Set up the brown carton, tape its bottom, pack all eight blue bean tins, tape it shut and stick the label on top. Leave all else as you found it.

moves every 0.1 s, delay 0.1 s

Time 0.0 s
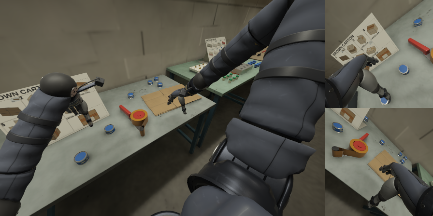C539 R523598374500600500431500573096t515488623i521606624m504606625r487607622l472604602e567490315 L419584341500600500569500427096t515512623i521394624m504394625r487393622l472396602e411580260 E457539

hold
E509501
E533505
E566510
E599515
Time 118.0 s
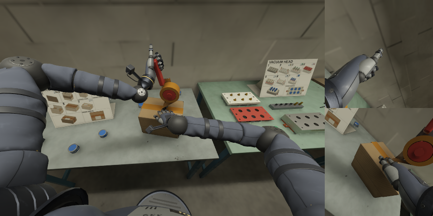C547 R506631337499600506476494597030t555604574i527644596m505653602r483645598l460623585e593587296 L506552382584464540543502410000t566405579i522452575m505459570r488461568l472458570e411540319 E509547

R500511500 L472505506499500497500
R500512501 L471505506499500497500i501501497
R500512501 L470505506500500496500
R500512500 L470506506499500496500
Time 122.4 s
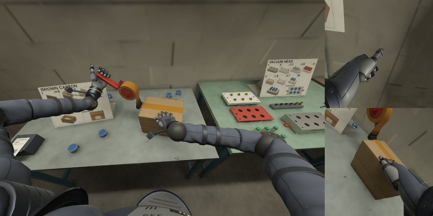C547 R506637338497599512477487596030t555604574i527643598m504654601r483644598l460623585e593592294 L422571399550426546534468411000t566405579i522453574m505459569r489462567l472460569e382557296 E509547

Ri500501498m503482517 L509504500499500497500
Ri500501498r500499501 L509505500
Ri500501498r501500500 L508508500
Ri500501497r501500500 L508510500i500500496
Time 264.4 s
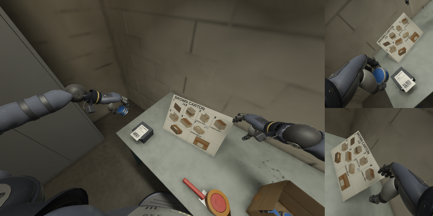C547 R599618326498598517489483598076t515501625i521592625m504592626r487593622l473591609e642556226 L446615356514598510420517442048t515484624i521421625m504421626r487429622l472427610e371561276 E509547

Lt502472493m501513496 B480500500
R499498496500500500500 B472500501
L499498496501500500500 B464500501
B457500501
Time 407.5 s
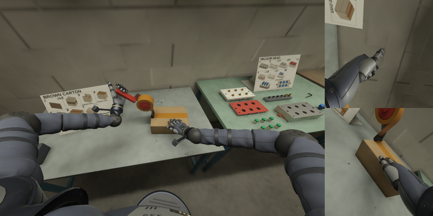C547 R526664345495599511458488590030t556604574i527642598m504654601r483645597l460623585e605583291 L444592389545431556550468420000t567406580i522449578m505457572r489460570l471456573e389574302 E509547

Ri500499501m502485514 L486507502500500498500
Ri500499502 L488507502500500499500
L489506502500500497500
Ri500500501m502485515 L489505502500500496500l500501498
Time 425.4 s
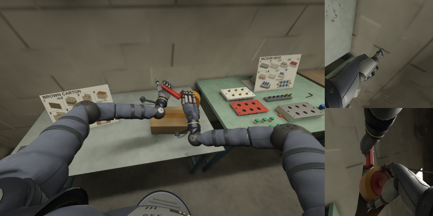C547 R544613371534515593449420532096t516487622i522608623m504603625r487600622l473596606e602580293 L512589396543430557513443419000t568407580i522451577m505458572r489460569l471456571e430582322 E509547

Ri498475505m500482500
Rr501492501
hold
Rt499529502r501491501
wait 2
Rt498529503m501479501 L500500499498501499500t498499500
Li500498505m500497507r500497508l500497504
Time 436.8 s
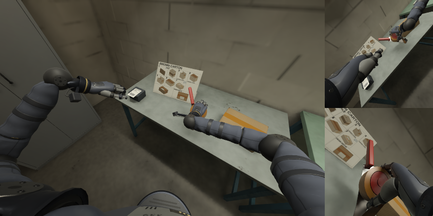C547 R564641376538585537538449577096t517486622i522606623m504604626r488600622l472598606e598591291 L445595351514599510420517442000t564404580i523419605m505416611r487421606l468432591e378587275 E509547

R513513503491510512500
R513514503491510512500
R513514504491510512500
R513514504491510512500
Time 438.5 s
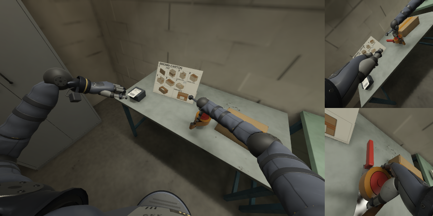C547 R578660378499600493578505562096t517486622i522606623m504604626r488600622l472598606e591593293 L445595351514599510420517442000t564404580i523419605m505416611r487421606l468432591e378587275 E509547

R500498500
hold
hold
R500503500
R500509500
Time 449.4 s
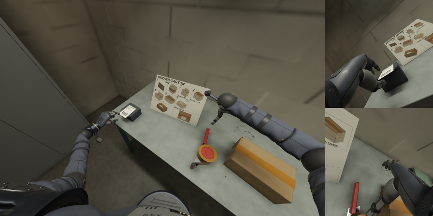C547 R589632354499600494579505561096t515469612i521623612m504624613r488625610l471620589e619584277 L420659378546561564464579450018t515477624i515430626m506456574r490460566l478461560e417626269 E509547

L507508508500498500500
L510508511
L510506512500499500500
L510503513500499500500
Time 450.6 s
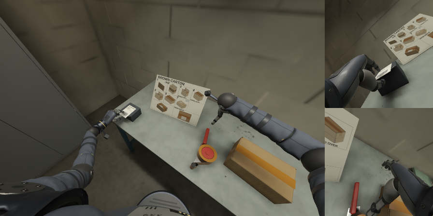C547 R589632354499600494579505561096t515469612i521623612m504624613r488625610l471620589e619584277 L426663386544561565465579449013t515473624i515433626m506457574r490460566l478461560e421625277 E509547

Lt500496500i501506500
Lt500496500i501506500
Lt500496500i501506500
Lt499496500i500506500
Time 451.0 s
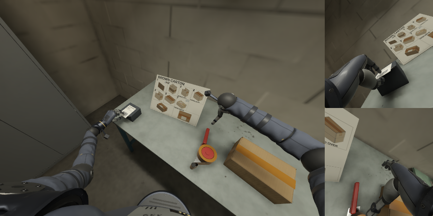C547 R589632354499600494579505561096t515469612i521623612m504624613r488625610l471620589e619584277 L426663386544561565465579449005t515468624i516440626m506456574r490460566l478461560e421625277 E509547

Lt499496500i500506500
Lt500495500i501506499
Lt500495500
Lt501497499i501505499
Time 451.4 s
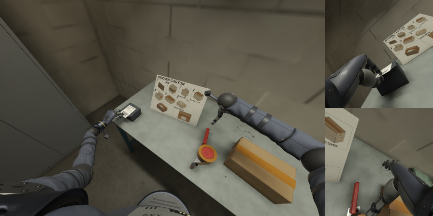C547 R589632354499600494579505561096t515469612i521623612m504624613r488625610l471620589e619584277 L426663386544561565465579449000t515464625i516446626m506456574r490460566l478461560e421625277 E509547

Lt501493497i501509497m500500498r500500498l501500498
Lt501490496i502512496m500500497r500500497
Lm500500497l501500497
L500500499i502512496m500500497r500500497l501500497
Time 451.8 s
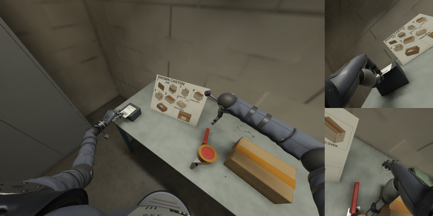C547 R589632354499600494579505561096t515469612i521623612m504624613r488625610l471620589e619584277 L426663386545561565465579450000t515462624i516447626m506456572r490460565l479461558e421625277 E509547

L498496496m500500497r500500497
L496491493m500500497r500500497l500500498
L493485490m500500497r500500497l500500498
L492479488
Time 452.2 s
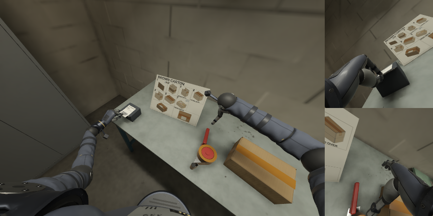C547 R589632354498600494579505561096t515469612i521623612m504624613r488625610l471620589e618584276 L425661385545561565465579449000t515461624i517449625m506456569r490460561l479461555e421626274 E509547

L493475489i501508497m500500497r500499497l500499498
L494472491
L494467492m500500497l500499498e485498482
L495462492500500500500t502491497m500499498r499499498e482496483
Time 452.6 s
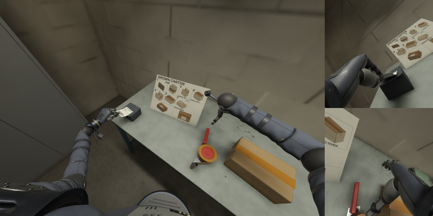C547 R589632354499600494579505561096t515469612i521623612m504624613r488625610l471620589e619584277 L422651381544561565465579449000t515462624i517451625m506456565r490459558l479460553e417627267 E509547

L495457493e482495485
L496455494e482493489
L497462496t502490497i501506498m500499499r500498499l500499499
L499472497
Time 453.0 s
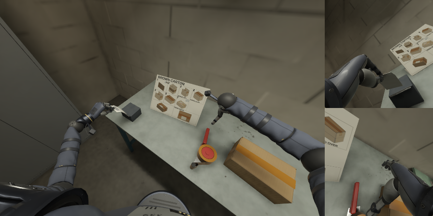C547 R589632354499600494579505561096t515469612i521623612m504624613r488625610l471620589e619584277 L420633378544562565465579449000t515462624i517452625m506455563r490458556l478459551e409625260 E509547

L499485499
hold
L500500500
hold
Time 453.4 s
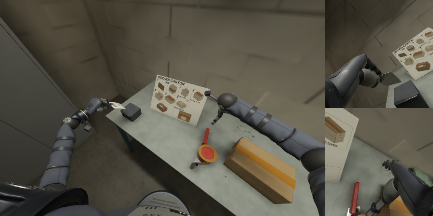C547 R589632354499600494579505561096t515469612i521623612m504624613r488625610l471620589e619584277 L420625377544562565465579449000t515461624i517451625m506455562r490457556l478458551e406623259 E509547

hold
hold
hold
hold
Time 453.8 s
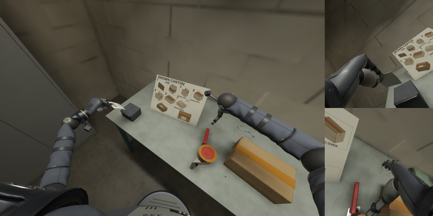C547 R589632354499600494579505561096t515469612i521623612m504624613r488625610l471620589e619584277 L420626377544562565465579449000t515461624i517451625m506455562r490457556l478458551e406623259 E509547

L500501500
hold
L500500500
hold
B498500497
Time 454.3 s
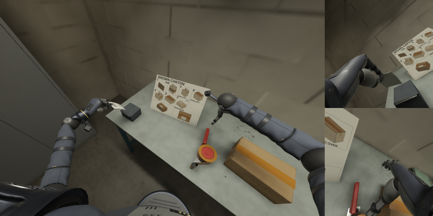C547 R589632354499600494579505561096t515469612i521623612m504624613r488625610l471620589e619584277 L420626377544561565465579449000t515461624i517451625m506455562r490457556l478458551e406623259 E509547

B494500488
B487500474
L502498499 B479501459
R502499496 B473501447
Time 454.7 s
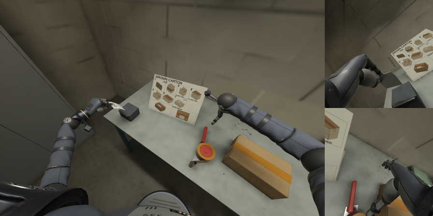C547 R589632354499600494579505561096t515469612i521623612m504624613r488625610l471620589e619584276 L420626376544562565465579449000t515461624i517451625m506455562r490457556l478458551e406623258 E509547

B468502439
R501499498 L501499499 B464502432
Lt503490497 B462503427
B461503425
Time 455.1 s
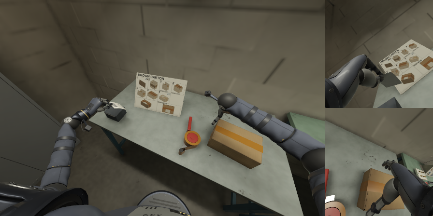C547 R589632354498600494579505561096t515469612i521623612m504624613r488625610l471620589e619584276 L420626377544562565465579449000t515461624i517451625m506455562r490457556l478458551e406623259 E509547

B461503426
B462503430
B465502435
B470502444
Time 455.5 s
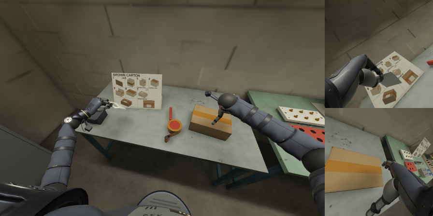C547 R590632354498600494579505561096t515469612i521623612m504624613r488625610l471620589e619584277 L420626377544562565465579449000t515461624i517450625m506455562r490457556l478458551e406624260 E509547

B476501454
L499501501 B482501466
R499501502 L498501501 B488501479
R498501502 B497500489
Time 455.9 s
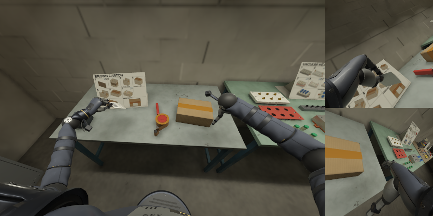C547 R590632354498600494579505561096t515469612i521623612m504624613r488625610l471620589e619584277 L420625377544561565465579449000t515461624i517450625m506455562r490457556l478458551e406624260 E509547

R498500502 L498501501 B509500487
R499501503 L499502502 B523500472
R502503504 L502503504 B536499453
L505502505 B545498440
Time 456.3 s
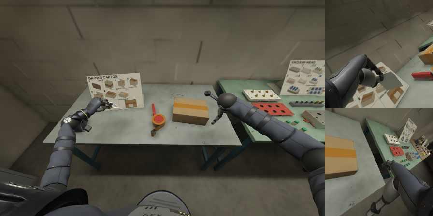C546 R590631355499600495579504561096t515469612i521623612m504624613r488625610l471620589e620584278 L420625377544561566466579450000t515461624i517450625m506455562r490457556l478458551e407624261 E509547

R505503502 B548497437
B545498442
B537499454
B524499470
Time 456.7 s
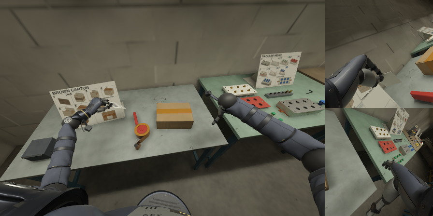C547 R590632354498600494579505561096t515469612i521623612m504624613r488625610l471620589e618584275 L420626377544562565465579449000t515461624i517450625m506455562r490457556l478458551e406623258 E509547

R497497497 L497498496
R497497497 L497498495
hold
hold
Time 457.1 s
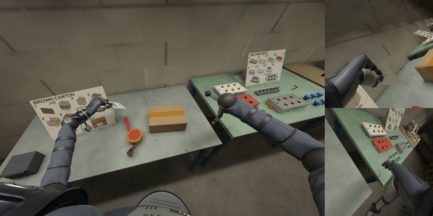C547 R589632354498600494579505561096t515469612i521623612m504624613r488625610l471620589e618584276 L420626377544562565465579449000t515461624i517450625m506455562r490457556l478458551e406623259 E509547

Lt504490497i501506498
hold
hold
hold
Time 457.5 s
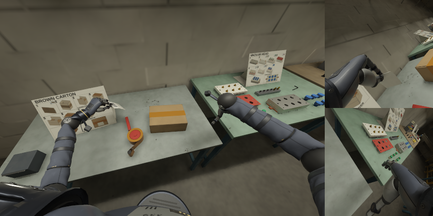C547 R589632354498600494579505561096t515469612i521623612m504624613r488625610l471620589e619584276 L420626376544562565465579449000t515461624i517450625m506455562r490457556l478458551e406623259 E509547

hold
hold
R494501504500492500500t500506504i500495504m500495504r500495504l501494505 L508500501499502500500
R488501507501485500500t500512507i500489508m500489508r500489508l501489510 L516499500499504500500
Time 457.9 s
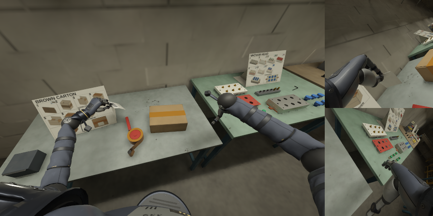C547 R589632354499600494579505561096t515469612i521623612m504624613r488625610l471620589e619584277 L420626377544561565465579449000t515461624i517450625m506455562r490457556l478458551e406624259 E509547

R486500507501482500500t500511507i500489508m500488508r500489508l501489509 L522497499499506500500
R486499506501482500500i500488508m500488508r500488507l500490508 L526497499499507499500
R486499507501482500500t500503502i500488506m500488505r500488505l500490506 L531497499498508499500
R486500508501482500500t500503502i500486505m500488503r500489503l500490506 L534498499498509499500
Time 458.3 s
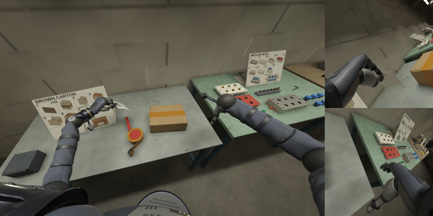C547 R584632357500600495562504579096t515481619i521612621m504611622r488613618l472608600e619584277 L429625376550562560462578451000t515461624i517450625m506455562r490457556l478458551e407624261 E509547

R486501508501482501500t500505503i500488502m500488501r500491502l501492504 L535497500498509499500
R486501507501482501500t500509504i500490501m500488500r500487501 L536497500498509499500
R487500507501482500500t500513503i500490500m500488500r500487500l501495502 L536497499498509500500
R486499507501482500500t500512502i500489500m500488500r500489500l500498501e501495502 L536497499498509500500
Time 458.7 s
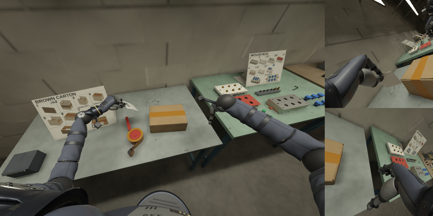C547 R577632361501600496538503592095t515486622i521595626m504596625r488598622l472597606e619583277 L444624376558563551456577454000t515461624i517450625m506455562r490457556l478458551e409624265 E509547

R486500507501482500500t500511501i500490500m500488500r500489500l500492503 L536497499498509499500
R486500507501482501500t500512500i500491500m500495500r500494500l500488502 L535498500498509499500e505498515
R486500507501482501500t500511500i500496500m500495500r500495500l500490502 L535497500498509499500
R486500508501482501500t500510500i500496500r500496500l500494500 L535497500498509499500
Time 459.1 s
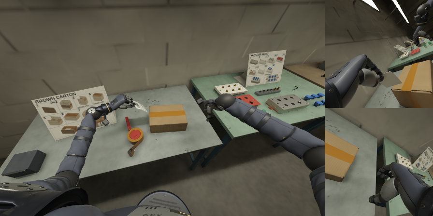C547 R571632364502600497512502599066t515502625i521583626m504582625r488584622l473588609e619582278 L460623375565564541451576458000t516461624i517450625m506455562r490457556l478458551e411623271 E509547

R486500508501481501500t500502500m500498500l500498500 L536497499498510499500
R486500507501482500500t501515499i499490499m500494499 L536497500498509499500
R486501507501482500500t500504500i500500499m500499500 L536498500498509499500
R486501507500482501500t500501500i500501500 L535498499498509499500
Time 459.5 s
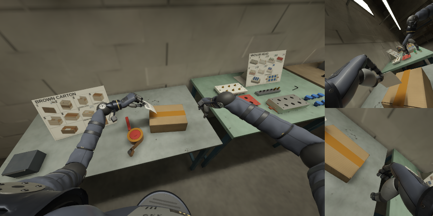C547 R565632367502600499484501599052t515511625i521577626m504579625r488580622l473582609e618581280 L476622375570565530446576463000t516461624i517450625m506455562r490457556l478458551e416623278 E509547

R486500507500482501500t500497500i500505500 L535498499498509500500
R486499507501482501500t500499500 L535500500498509500500
R487500508501482501500m500501500 L535505500498509499500
R486500508500482501500 L533509500498508500500
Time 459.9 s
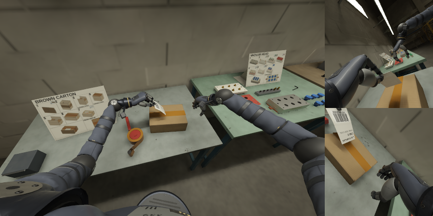C547 R559632370501600500458501591050t515514624i521579625m504579625r488580622l473582609e615581283 L491621374574565518442575468000t516461624i517450625m506455562r490457556l478458551e423622286 E509547

R486500507500482501500 L530510500498507500500
R486500507501482501500e488498512 L526510499498507500500
R486500507501482501500 L522509499499506500500
R487500507501483500500 L517507500499504500500
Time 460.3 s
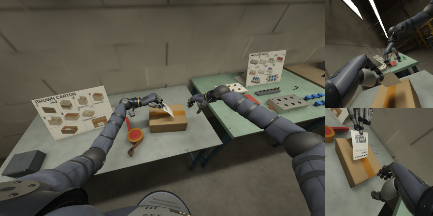C547 R553633374500600500435500576051t515514624i521580625m504579625r488580622l473582609e610581288 L505626373576565507439574473000t516461624i517450625m506455562r490457556l478458551e432621292 E509547

R491501504500489500500 L509504500
R497500501 L502501500
L500500499
hold
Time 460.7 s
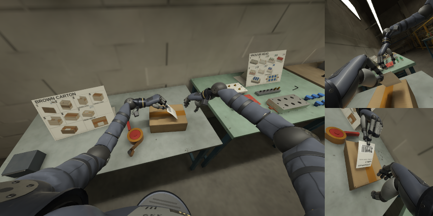C547 R549633376499600500424499565051t515514625i521580625m504580625r488580622l473582609e605581291 L509628373576565503438574474000t516461624i517450625m506455562r490457556l478458551e435620293 E509547

hold
hold
R495504500 L500506501501501500500
R488507500 L499512500501501501500
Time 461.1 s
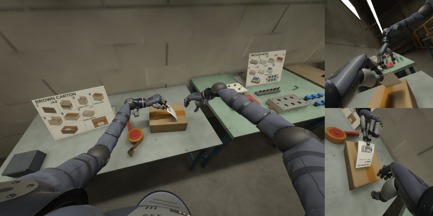C547 R550633376499600501424499565051t515514625i521580625m504580625r488580622l473582609e605581291 L509628373576565504438574474000t516461624i517450625m506455562r490457556l478458551e435620294 E509547

R481511499 L497517500501501501500
R476513499 L495520500501502501500
R474514498 L492519500
R474513498 L489516499501500500500
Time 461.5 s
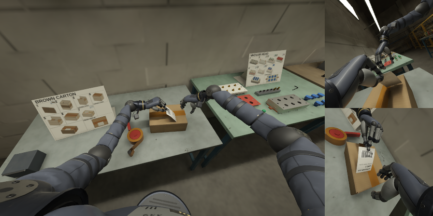C547 R542637375499600500424499565051t515514625i521580625m504580625r488580622l473582609e601583293 L508635373575566503437574477000t516461624i517450625m506455562r490457556l478458551e436620294 E509547

R474512497 L489515499
R475511497 L491513499
R476511498e487503505 L494513499
R477511499e487502505 L495513500
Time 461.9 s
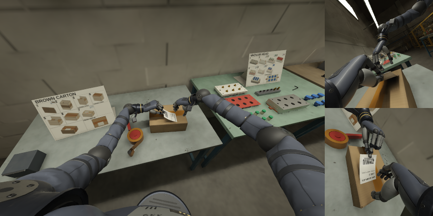C547 R531642375499600500424499565051t515514625i521580625m504580625r488580622l473582609e595586295 L504641373575566504437574477000t516461624i517450625m506455562r490457556l478458551e436620293 E509547

R480510499 L496512500
R482510498 L497512500
R484511498 L498511499
R487511499 L499510499
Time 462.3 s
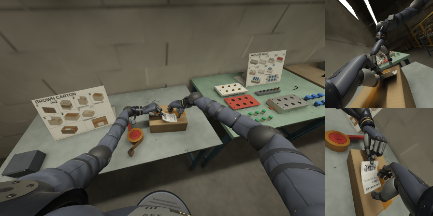C547 R522647374499600500424499565051t515514625i521580625m504580625r488580622l473582609e590588297 L502647373575566503437574477000t516461624i517450625m506455562r490457556l478458551e437620293 E509547

R492512499 L499507500
R496513499
R499514499
R499512500
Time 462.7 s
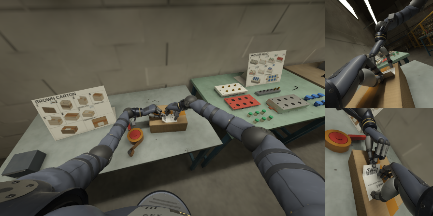C547 R518652373499600500424499565051t515514625i521580625m504580625r488580622l473582609e586590297 L502650373575566503437574477000t516461624i517450625m506455562r490457556l478458551e437620294 E509547

R500510499
Rt500502500
hold
Rt501503500
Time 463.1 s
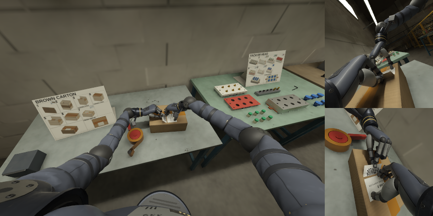C547 R518654374500600500424499565052t515512624i521580625m504580625r488580622l473582609e584591298 L502650373575566504437574477000t516461624i517450625m506455562r490457556l478458551e437620295 E509547

Lt502493497i501505498
Rt501504500 Lt501498499i500502499
Lt500501500i500499500
Lt500501500i499497501
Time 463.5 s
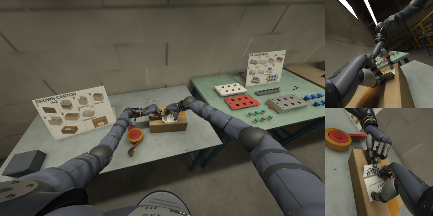C547 R518654374500600500424500565053t515512624i521580625m504580625r488580622l473582609e584591298 L502650373575566504437574477000t515462624i517451625m506455562r490457556l478458551e437620295 E509547

Rt501505500 Lt500502500i499495501
Rm499500500 Lt501503500i499493501
Lt501506500i499490501m500501505r500502504l500501503
Rt501506500m499499500 Lt501506500i499490500m500501506
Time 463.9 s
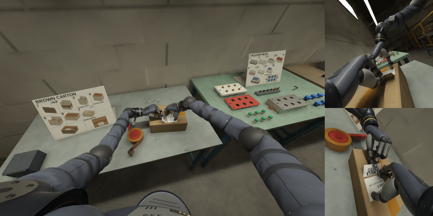C547 R518654374500600500424500565052t515513624i521580625m504580625r488580622l473582609e584591298 L502649373575566504437574477000t514466624i517449625m506455562r490457556l478458551e437620295 E509547

L500501501t501505500i499492500m500500506r500502507l501502506
Lt502503500m500500506r500500504l501501503
Rm500499500 L499501501m500500502r500500502
Rt502507501 L495500501m500500502r500500502l500500502
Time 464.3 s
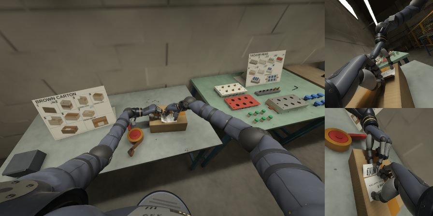C547 R518654374500600500424500565052t514513624i521580625m503579625r488580622l473582609e584591298 L502650373575566504437574477008t514472624i516441626m506455571r490459562l479461556e437620295 E509547

L490500500t503500500m500500502
Rm501500500 L487500500t503499500r500500502
Rt500505500 L485499500t503498500r500500502l500500502
Rt498503500 L484498501m500501501
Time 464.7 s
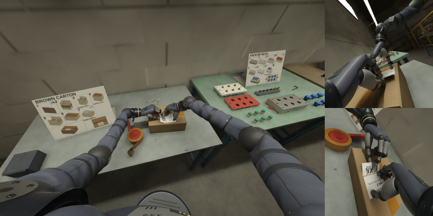C547 R517654374500600500424500565047t518518625i521580625m504579625r488580622l473582609e584591298 L499650373575566503437574478009t515472625i516440626m506456573r490459564l478461558e436620294 E509547

Rt496500500 L483498501t502498499r500501501
Rt495499500 L482498500t499497500m500501501
Rt495498500 L482498500t498496500e486498498
Rt495497500 L481498500
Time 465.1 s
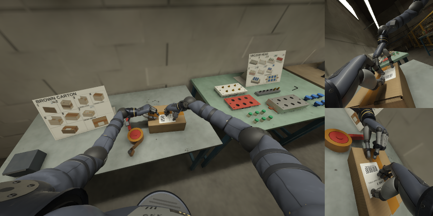C547 R518654374500600500424500565046t518519624i521580625m504579625r488580622l473582609e584591298 L492648373575566504437574477006t516469624i516440626m506457574r490460566l478461559e433620293 E509547

Rt494496500 L481498500
Rt494495500 L488499501
Rt493495500
Rt493495500
